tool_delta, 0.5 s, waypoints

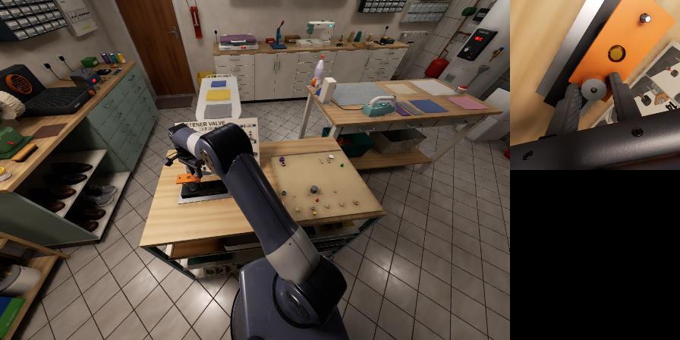R -272 609 509, 0 100 -1, -86 1 51, 34. Base. Head -8 49. Camera 754, 0 75 66, 100 0 0

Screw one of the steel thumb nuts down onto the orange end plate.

R500500500500499500480 E499500
